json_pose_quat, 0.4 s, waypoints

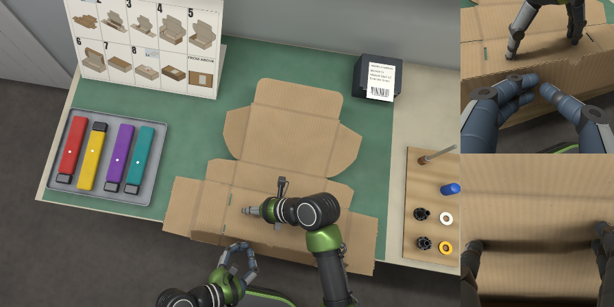R 502 20 777, 6 0 -100, 11 -99 1, 126, tips 0 -76 145, 12 74 147, -12 73 147. L 388 78 821, 75 -29 -59, -36 -93 0, 3, tips 0 11 145, 12 -7 145, -12 -10 147. Base. Camera 389 126 1760, 25 4 -97, 18 -98 1
{"right": {"position": [0.502, 0.020, 0.777], "rotation": [0.003, 0.998, 0.056, 0.029], "gripper": 0.126, "thumb": [0.000, -0.076, 0.145], "index": [0.012, 0.074, 0.147], "middle": [-0.012, 0.073, 0.147]}, "left": {"position": [0.388, 0.078, 0.821], "rotation": [0.084, 0.876, -0.165, 0.446], "gripper": 0.003, "thumb": [0.000, 0.011, 0.145], "index": [0.012, -0.007, 0.145], "middle": [-0.012, -0.010, 0.147]}, "base": [0.000, 0.000, 0.000]}

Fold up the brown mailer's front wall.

{"right": {"position": [0.500, 0.019, 0.772], "rotation": [0.002, 0.998, 0.052, 0.026], "gripper": 0.117, "thumb": [0.000, -0.074, 0.146], "middle": [-0.012, 0.069, 0.148]}, "left": {"position": [0.396, 0.078, 0.820], "rotation": [0.085, 0.878, -0.165, 0.441], "gripper": 0.007, "index": [0.012, -0.017, 0.149], "middle": [-0.012, -0.009, 0.146]}, "base": [0.000, 0.001, 0.000]}
